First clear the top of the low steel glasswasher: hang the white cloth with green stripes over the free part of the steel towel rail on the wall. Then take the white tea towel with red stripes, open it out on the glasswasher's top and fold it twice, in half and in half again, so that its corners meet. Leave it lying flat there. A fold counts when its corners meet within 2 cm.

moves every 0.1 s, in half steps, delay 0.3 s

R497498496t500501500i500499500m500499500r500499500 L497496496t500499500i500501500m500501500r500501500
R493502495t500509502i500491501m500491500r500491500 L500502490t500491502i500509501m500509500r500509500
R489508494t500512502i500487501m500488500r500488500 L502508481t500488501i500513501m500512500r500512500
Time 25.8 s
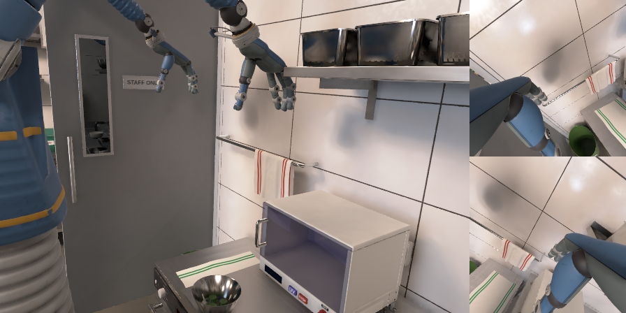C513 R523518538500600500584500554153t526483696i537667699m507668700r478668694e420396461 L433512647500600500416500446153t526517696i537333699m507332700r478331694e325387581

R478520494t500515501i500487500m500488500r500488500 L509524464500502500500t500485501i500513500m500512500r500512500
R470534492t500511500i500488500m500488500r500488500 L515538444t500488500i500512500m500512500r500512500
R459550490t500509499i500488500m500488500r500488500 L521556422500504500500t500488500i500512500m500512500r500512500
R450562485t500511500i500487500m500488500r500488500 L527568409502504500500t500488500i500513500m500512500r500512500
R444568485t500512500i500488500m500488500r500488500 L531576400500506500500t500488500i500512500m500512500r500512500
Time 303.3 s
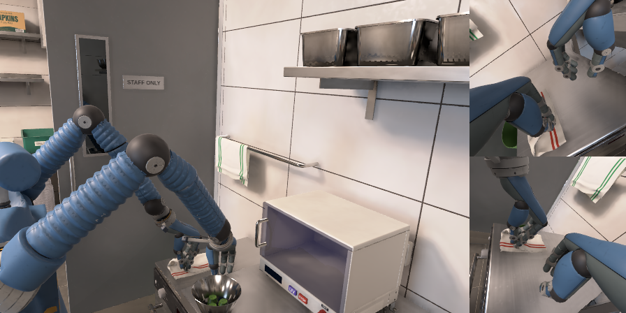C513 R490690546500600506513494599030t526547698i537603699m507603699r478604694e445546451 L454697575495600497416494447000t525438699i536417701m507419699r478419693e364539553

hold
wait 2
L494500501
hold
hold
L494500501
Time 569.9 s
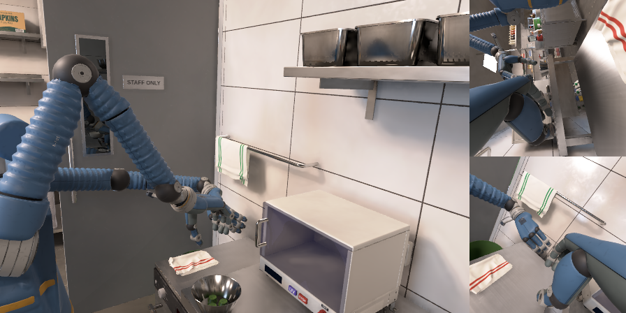C513 R481643539517597519565475572070t526527698i537623699m507623700r478623694e395500468 L511659593584545469523522595023t527448697i537400699m507399699r478399694e360618631

L472482514491478536500t500503501i500499500m500499500
L474482515491478536500
L474482515493478536500t499511503
L476484515495478538500m500499501
L476484515495478538500
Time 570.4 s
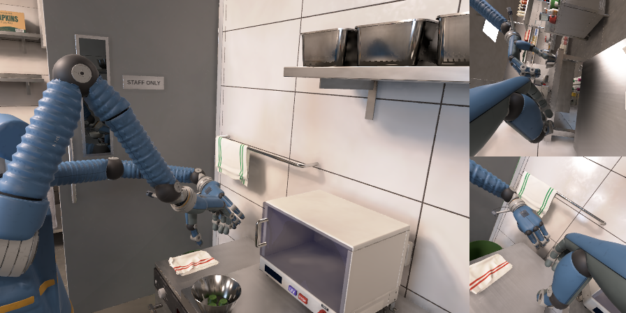C513 R481643539517597519565475572070t526527698i537623699m507623700r478623694e395500468 L504657597572567481497531595014t527443696i537404698m507402698r478399694e353606637

L476484515493478536500
L476484515493478536500e518460486
L477484517495476536500
L479484516495476538500
L479486516495476538500
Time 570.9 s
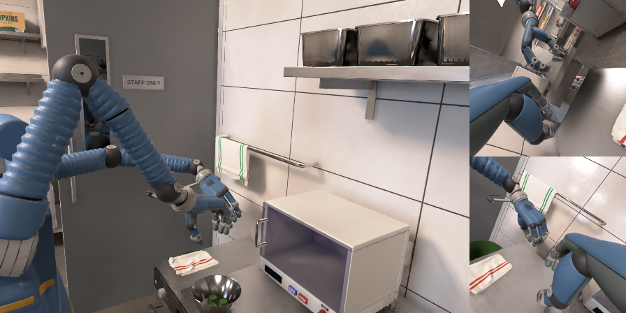C513 R481643539517597519565475572070t526527698i537623699m507623700r478623694e395500468 L498656602552584488471531591024t527450698i537401699m507400700r478399694e353592638

L479488516495478536500
L479488516495478536500
L476492515496476533500
L474498511496472531500
L470510504499468525500
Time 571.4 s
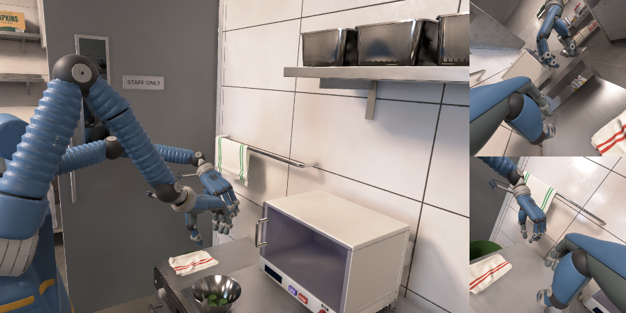C513 R481643539517597519565475572070t526527698i537623699m507623700r478623694e395500469 L492654606527596490447523581024t527450698i537401699m507400700r478399694e356581634

L463520499500464520500
L458530494503462514500
L453536491502460512500
L453540489504458509500
L453542487504458509500
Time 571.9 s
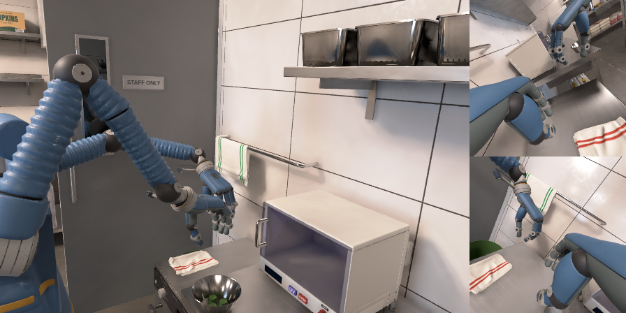C513 R481643539517597519565475572070t526527698i537623699m507623700r478623694e395500468 L485657609507599491425511565024t527450698i537401699m507400700r478399694e352571634

L455542487504458509500
L454542485504460509500
L455542487504460509500
L455542487504460509500
L455542487504460511500
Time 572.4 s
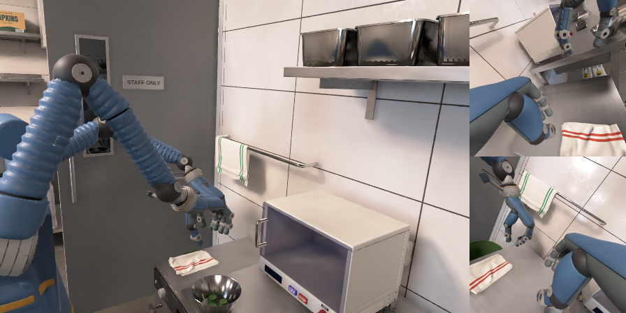C513 R481643539517597519565475572070t526527698i537623699m507623700r478623694e395500468 L474668607502600495406504535024t527450698i537401699m507400700r478399694e346553631

L455542487505460513500
L455544487505458513500
L455544489505458513500
L457540490507462513500
L462536491506466511500
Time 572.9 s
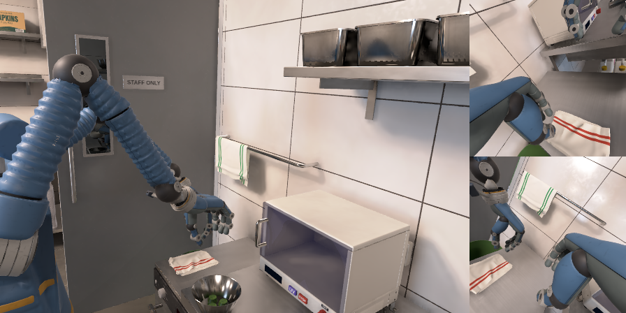C513 R481643539517597519565475572070t526527698i537623699m507623700r478623694e395500469 L464678605497600495400497502024t527450698i537400699m507400700r478399694e355534610

L470528492506474509500
L478520492504482507500
L488512492504490507500
hold
hold
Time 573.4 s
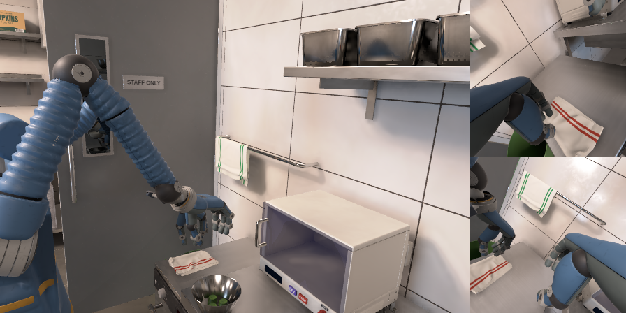C513 R481643539517597519565475572070t526527698i537623699m507623700r478623694e395500469 L455687604492600495404491473024t527450698i537400699m507400700r478399694e366528586

hold
hold
hold
hold
hold
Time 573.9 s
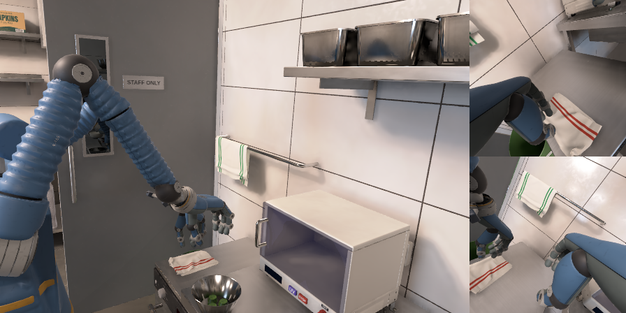C513 R481643539517597519565474572070t526527698i537623699m507623700r478623694e395500469 L454688603489599496405489470024t527450698i537400699m507400700r478399694e368529582

L498498500
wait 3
L496504491500506500500
L494512481500512502500
L489526467499522506500
L489532457500528508500
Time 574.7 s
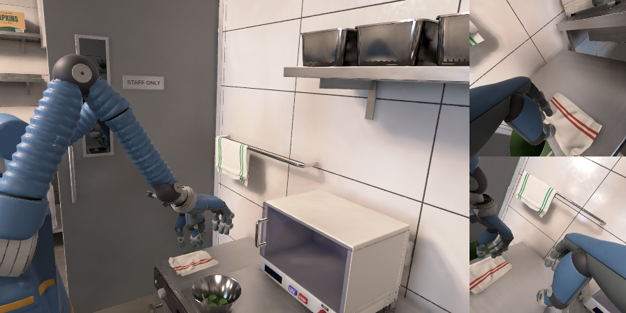C513 R481643539517597519565474572070t526527698i537623699m507623700r478623694e395500469 L454688604489599496405489471024t527450698i537400699m507400700r478399694e368529583

L490536459499528506500
L491534467499522504500
L492532481498512502500
L494528491
L497522496
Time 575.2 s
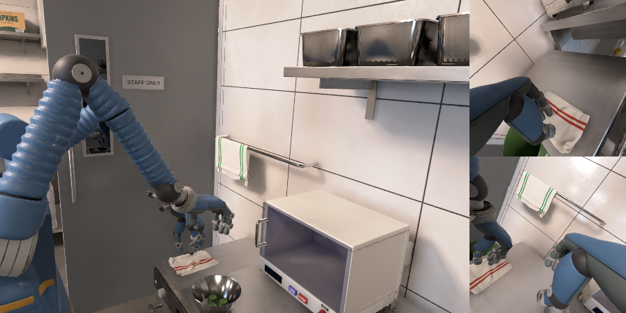C513 R481643539517597519565474572070t526527698i537623699m507623700r478623694e395500469 L452695596484599499402484488024t527450698i537400699m507400700r478399694e369534589

L500514498
L500508498
hold
hold
hold
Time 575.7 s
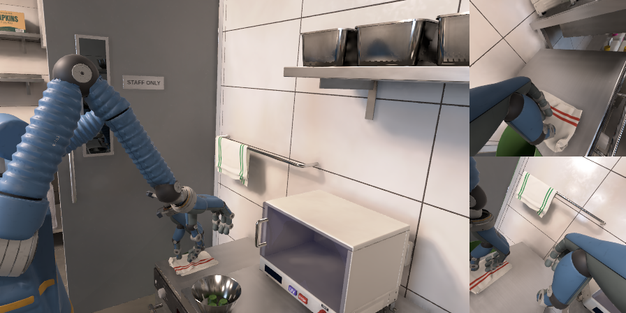C513 R481643539517597519565474572070t526527698i537623699m507623700r478623694e395500469 L451701595483598499402483492024t527450698i537400699m507400700r478399694e372538590

hold
L498498498
L498500498
L498502498
L498502498
L498502500
hold
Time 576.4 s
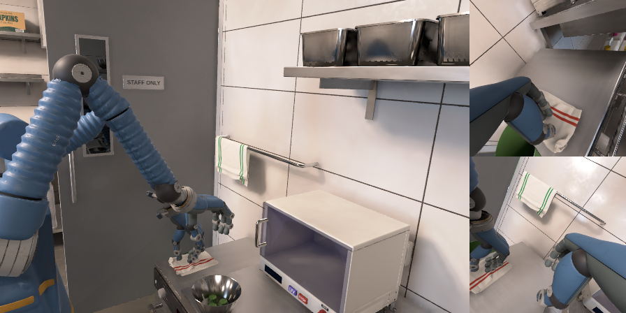C513 R481643539517597519565474572070t526527698i537623699m507623700r478623694e395500469 L451702595483599499402483492024t527450698i537400699m507400700r478399694e372538590

L496500499
L496500499
L496502499
L498502498t500502500i500498500m500498500r500498500
L496502499500500498500
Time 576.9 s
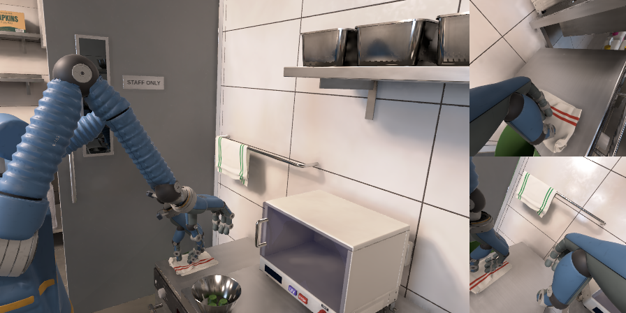C513 R481643539517597519565474572070t526527698i537623699m507623700r478623694e395500469 L451703595483599499402483492024t527450698i537400699m507400700r478399694e372539590

L491502498t500504500i500496500m500497500r500497500
L489502498501500496500
L491500498t500504500i500496500m500496500r500496500
L491500498501500496500m500497500
L491500498t500504500i500496501m500496500r500496500
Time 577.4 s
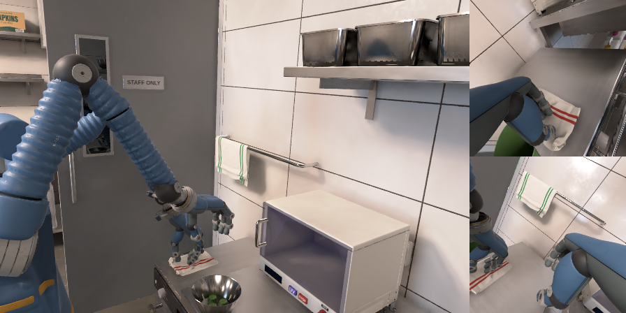C513 R481643539517597519565474572070t526527698i537623699m507623700r478623694e395500469 L450704595484599499402484492031t526454698i537397699m507397700r478396694e372539590

L492502500499500496500i500496501
L492502500t500504500i500494501m500496500r500496500
L489502498500500498500i500494500m500496500
L489500498t500504500i500492500m500494500r500496500
L491500498502500498500i500492500m500495500
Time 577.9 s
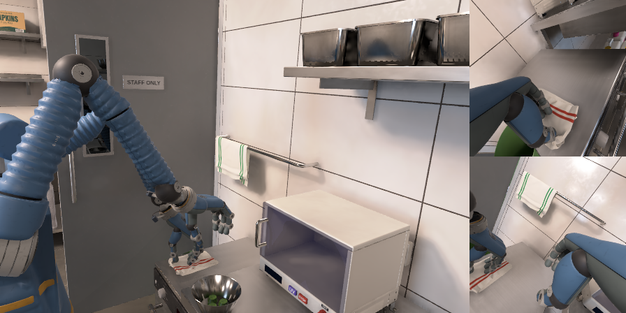C513 R481643539517597519565474572070t526527698i537623699m507623700r478623694e395500469 L449704595488599499401488491041t526459698i537392700m507391699r478390694e372538590

L491498498t500504500i500492500m500494500r500497500
L491500498502502498500i500493500
L491500498500502498500t501504500i500493501m500495500r500497500
L492500500500500498500t501504500m500496500
L492500500500500498500t501506501i500494501m500495501r500496500
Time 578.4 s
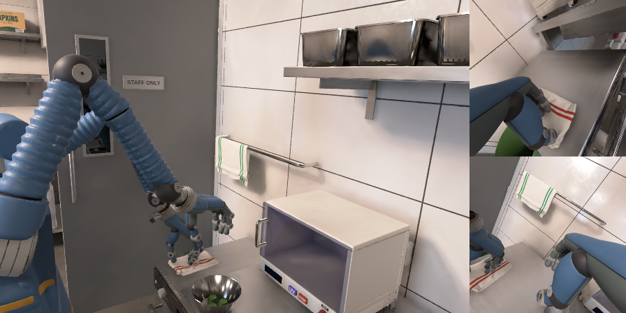C513 R481643539517597519565475572070t526527698i537623699m507623700r478623694e395500469 L447704594490600499401490492053t526463698i537384699m507384699r478386694e372538589

L491500498t500506500m500496500
L491500498500500498500t500508500i499494500m500495500r500496500
L491500498t500507500
L491500498t500508500i500494500m500496500r500496500
L492500500502500500500t500508500
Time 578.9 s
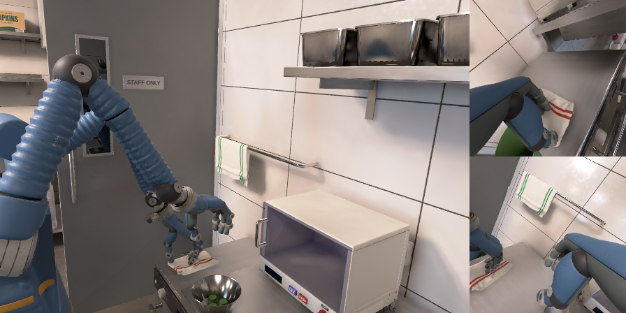C513 R481643539517597519565474572070t526527698i537623699m507623700r478623694e395500469 L446704594493600499401493492064t527469698i537378700m507378699r478381694e371537590

L492500500502500498500t500509500i500494500m500496500r500497499
L489500498t500508501i500495500
L489502496t500508501i500495500m500496500r500496500
L491500498500500498500i501495500
L491500498t500509500i501493500m500496500r500496500
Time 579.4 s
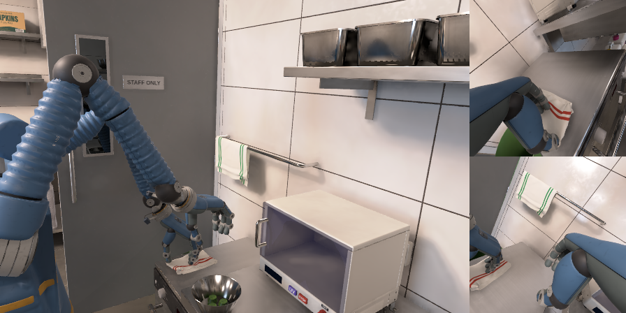C513 R481643539517597519565475572070t526527698i537623699m507623700r478623694e395500469 L445705594495600500400495492077t527476698i536373700m507373699r478376693e371537589

L491502498
L491502498500500500500t500509500i500494500m500496501r500497500
L491500498500500498500i500494500
L491500498t499510500i500492500m500494501r500496500
L491502498500500498500
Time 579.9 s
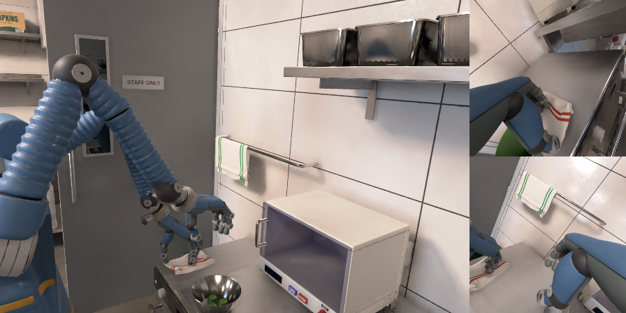C513 R481643539517597519565474572070t526527698i537623699m507623700r478623694e395500469 L443705594496600500400496492085t527481698i537370699m507370699r478371694e371537589

L494500499
L494500499t500509499
hold
Lm500498500
Lm500499500
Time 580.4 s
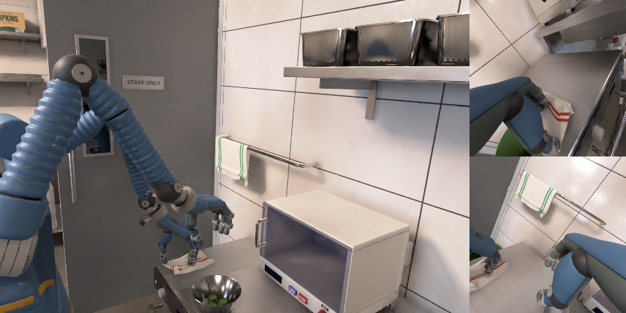C513 R481643539517597519565474572070t526527698i537623699m507623700r478623694e395500469 L442705594498600500400498492089t526482698i537368699m507366700r478367694e371537590

hold
L498494498500500500500m499500500
L498490498
L498482498t499508500
L498474498t500498500i500501500r500503500
L500464500t501483500i500509500m501503500
L503456504t501472499i500515500m501506499
L508450511500500502500t502468497i499518499m501509499r500502500
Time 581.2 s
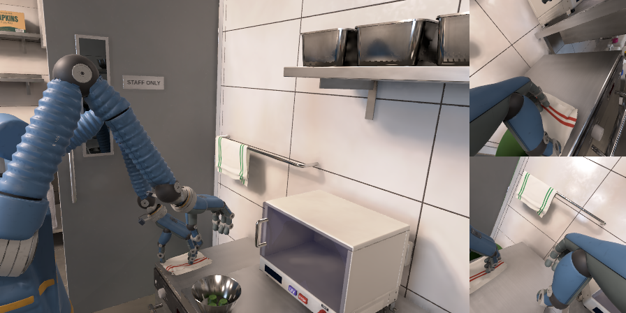C513 R481643539517597519565475572070t526527698i537623699m507623700r478623694e395500469 L442703594499600500400499492100t526490697i537362699m506366699r478367694e370535590

L516442521t499509500i500497500m500499500r500497500
L531442535499500506500m500496501r500497500
L547450550498500513500t499520502
L560458566498500519500
L568466574498500521500
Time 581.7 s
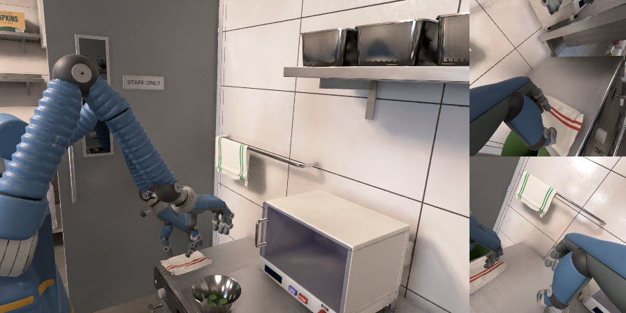C513 R481643539517597519565474572070t526527698i537623699m507623700r478623694e395500469 L444693597497600500400497492071t527470697i537374699m507371699r478369694e363528592

L563468573500500518500
L550474557498500513500
L530482537499500506500
L513490516
hold
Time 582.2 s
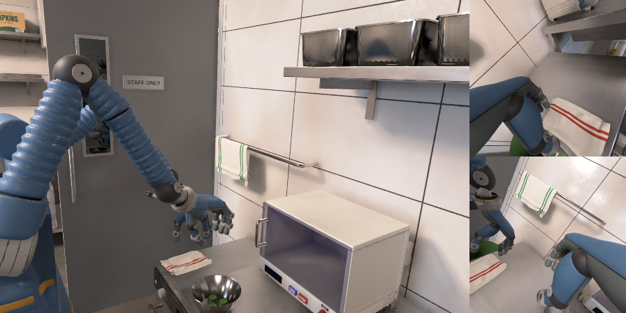C513 R481643539517597519565474572070t526527698i537623699m507623700r478623694e395500469 L457685612480598498402480492088t526482698i537368700m507368700r478368694e361537606

hold
hold
hold
L498496498
R498498500 L498496498
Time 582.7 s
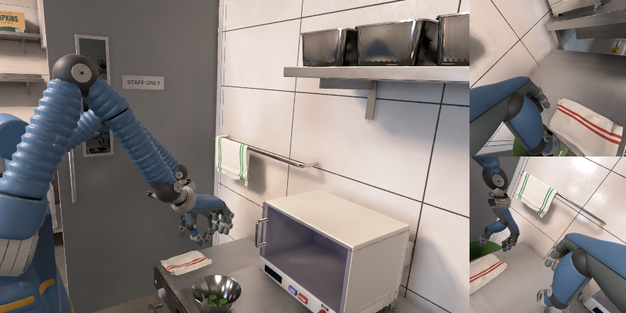C513 R481643539517597519565474572070t526527698i537623699m507623700r478623694e395500469 L460684615478598498403478492088t526482698i537368700m507368700r478368694e361539607

R500504508 L498496500502502500500
R500512520 L499496506502504500500
R502526540e531530543 L501496514500508498500
R504540560500500498500e537540554 L500494522500510498500
R506552580e549552562 L500492529500512498500
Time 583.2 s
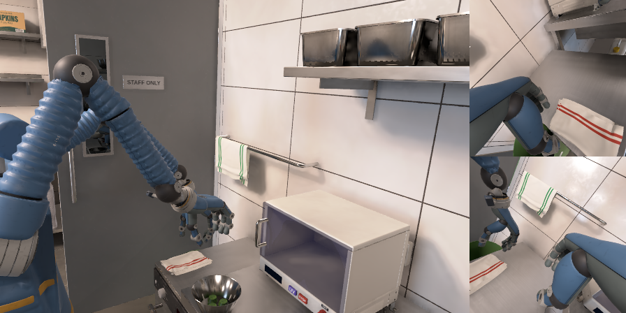C513 R481644541517597519565475572070t526527698i537623699m507623700r478623694e395501470 L460684615479598499402479493088t526482698i537368700m507368700r478368694e361539607

R506562593e558560566 L498492533500514498500
R505564599e564566565 L499490535500516498500
R506564601e567570560 L499490537499516496500
R505566599e565576558 L501490535499516496500
R507566596e564582557 L499490535500514498500
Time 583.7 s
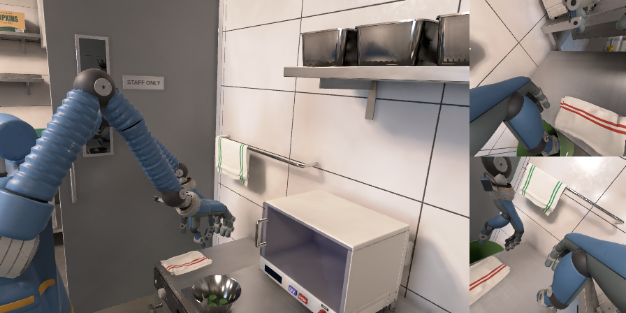C513 R483656559516597518565476572070t526527698i537623699m507623700r478623694e404510482 L460683622480598501402480503088t526482698i537368700m507368700r478368694e356543617

R507566598e564586555 L501490535500514498500
R507566598e564590553 L500492531500514498500
R507570595e563596551 L499492527500512498500
R506574591e564602546 L498492523502510498500
R506578582e565608540 L498494513500506498500
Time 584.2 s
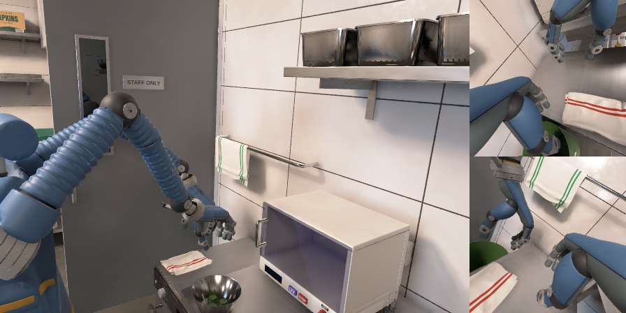C513 R485673582516597517565476572070t526527698i537623699m507623700r478623694e416526494 L461682631482598503403482516088t526482698i537368700m507368700r478368694e350551626

R505578575e567610531 L499494506500504498500
R502574559e569606521 L500496500500502500500
R503564544e567596509
R501550524e559580500
R502538510e548564497
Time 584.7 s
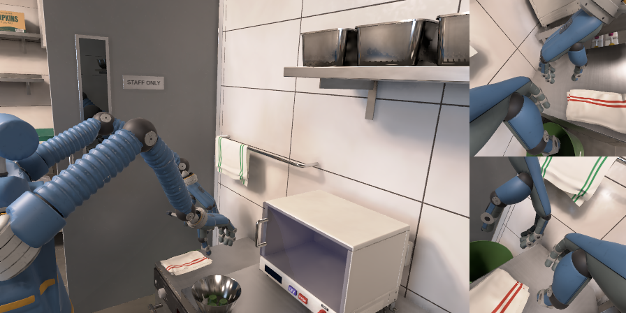C513 R486693602516597517565476572070t526527698i537623699m507623700r478623694e427547503 L461681635484599504404483521088t526482698i537368700m507368700r478368694e348554630

R500524500504500497500e536546495
R500512498
R500504498
hold
hold
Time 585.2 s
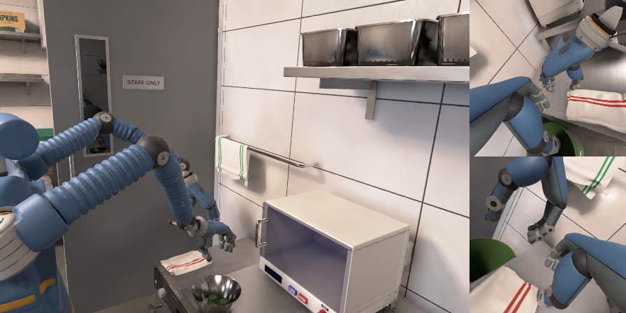C513 R487700605518597518565474572070t526527698i537623699m507623700r478623694e435557503 L461681635483599504404483521088t526482698i537368700m507368700r478368694e348554630

hold
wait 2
L499496496
R502494498 L499494494
hold
hold
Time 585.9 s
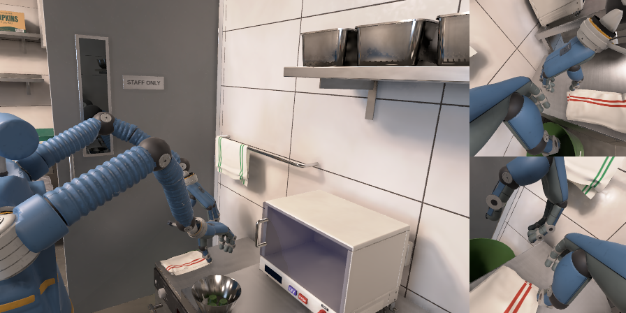C513 R487700605518597519565474572070t526527698i537623699m507623700r478623694e436557502 L461681635483599504404483521088t526482698i537368700m507368700r478368694e348554630

hold
R499498496
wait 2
R499498496
R501500496
hold
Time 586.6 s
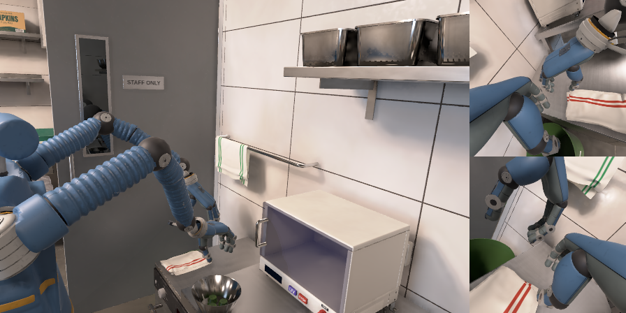C513 R487700605518597519565474572070t526527698i537623699m507623700r478623694e436557502 L461681634483599504404483521088t526482698i537368700m507368700r478368694e348553630

R502500498
R500500498
R500502498
hold
R502500498
R500500498
